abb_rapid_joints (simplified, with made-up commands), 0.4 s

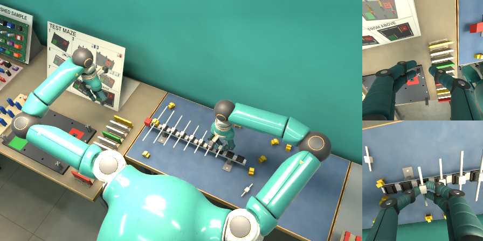R joints 133 53 -80 116 108 -85 8, 409 -35 96, 0 1 -100, 13 99 1, 7, tips 0 -12 145, 12 13 146, -12 12 146. L joints 131 123 -82 111 -71 105 -88, 362 486 169, 0 1 -100, -28 -96 -1, 24, tips 0 21 145, 12 -20 146, -12 -20 147. Torso joints 337. Base. Camera -244 -263 1262, 49 30 -82, 45 -89 -5
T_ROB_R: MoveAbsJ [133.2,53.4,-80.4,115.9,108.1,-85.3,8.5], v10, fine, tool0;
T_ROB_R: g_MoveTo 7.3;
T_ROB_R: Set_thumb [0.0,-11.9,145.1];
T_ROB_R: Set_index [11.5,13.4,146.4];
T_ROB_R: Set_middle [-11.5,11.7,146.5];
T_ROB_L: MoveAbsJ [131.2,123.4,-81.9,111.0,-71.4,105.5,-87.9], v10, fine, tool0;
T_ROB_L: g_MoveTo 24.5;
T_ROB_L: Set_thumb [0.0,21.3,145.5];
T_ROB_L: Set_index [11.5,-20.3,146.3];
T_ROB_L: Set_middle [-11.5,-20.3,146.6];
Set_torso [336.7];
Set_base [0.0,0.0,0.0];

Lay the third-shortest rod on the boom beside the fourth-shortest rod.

T_ROB_R: MoveAbsJ [132.2,53.2,-80.9,116.5,106.8,-84.5,9.3], v30, fine, tool0;
T_ROB_R: g_MoveTo 0.0;
T_ROB_R: Set_thumb [0.0,-5.9,143.2];
T_ROB_R: Set_index [11.5,7.4,144.4];
T_ROB_R: Set_middle [-11.5,6.7,144.5];
T_ROB_L: g_MoveTo 24.6;
T_ROB_L: Set_thumb [0.0,20.6,145.4];
T_ROB_L: Set_index [11.5,-20.3,146.2];
T_ROB_L: Set_middle [-11.5,-20.4,146.5];
Set_base [-0.1,-0.2,0.0];
